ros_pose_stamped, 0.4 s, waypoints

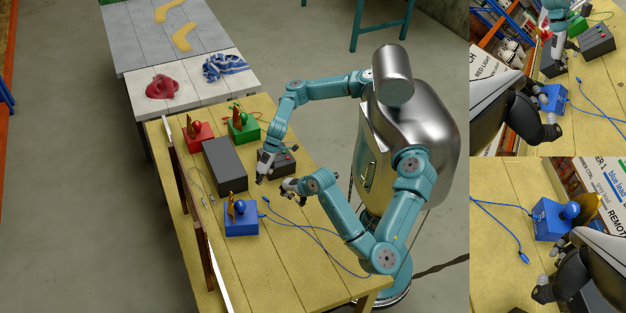R 517 -32 900, -6 -15 -99, 69 71 -15, 23, tips 17 22 107, 16 76 108, 6 44 74. L 451 199 1033, 0 0 -100, -70 71 0, 11, tips 18 -28 106, 17 -65 108, 7 -43 74. Base. Camera 639 1074 2159, 0 -70 -71, -100 6 -6
right_pose: {position: {x: 0.5168, y: -0.0320, z: 0.9000}, orientation: {x: -0.372, y: -0.925, z: 0.080, w: 0.001}}
right_gripper: {position: 0.0233}
right_thumb: {thumb_x: 0.0165, thumb_y: 0.0216, thumb_z: 0.1069}
right_index: {index_x: 0.0162, index_y: 0.0759, index_z: 0.1081}
right_middle: {middle_x: 0.0065, middle_y: 0.0437, middle_z: 0.0744}
left_pose: {position: {x: 0.4511, y: 0.1991, z: 1.0330}, orientation: {x: 0.378, y: -0.926, z: -0.001, w: 0.000}}
left_gripper: {position: 0.0107}
left_thumb: {thumb_x: 0.0176, thumb_y: -0.0283, thumb_z: 0.1064}
left_index: {index_x: 0.0175, index_y: -0.0650, index_z: 0.1077}
left_middle: {middle_x: 0.0065, middle_y: -0.0432, middle_z: 0.0740}
base: {forward: 0.0000, left: 0.0000, turn_left: 0.000}

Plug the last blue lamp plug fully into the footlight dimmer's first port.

right_pose: {position: {x: 0.5181, y: 0.0085, z: 0.8435}, orientation: {x: -0.429, y: -0.902, z: 0.019, w: -0.036}}
right_gripper: {position: 0.0184}
right_thumb: {thumb_x: 0.0167, thumb_y: 0.0234, thumb_z: 0.1060}
right_index: {index_x: 0.0170, index_y: 0.0685, index_z: 0.1077}
right_middle: {middle_x: 0.0065, middle_y: 0.0430, middle_z: 0.0736}
left_pose: {position: {x: 0.4510, y: 0.1992, z: 1.0327}, orientation: {x: 0.378, y: -0.926, z: -0.001, w: 0.000}}
left_gripper: {position: 0.0106}
left_thumb: {thumb_x: 0.0178, thumb_y: -0.0283, thumb_z: 0.1069}
left_index: {index_x: 0.0174, index_y: -0.0648, index_z: 0.1076}
left_middle: {middle_x: 0.0065, middle_y: -0.0432, middle_z: 0.0742}
base: {forward: 0.0001, left: 0.0000, turn_left: 0.000}
